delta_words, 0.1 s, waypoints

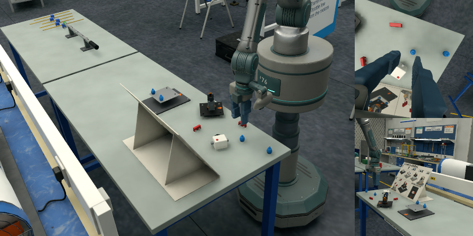R 184 812 1136, 0 100 0, 55 0 -84, 32. Base. Camera 915, -5 56 82, 100 9 0

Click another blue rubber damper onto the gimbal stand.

R right 5 down 31 near 5 tipnear 2 tipright 2 B500500500
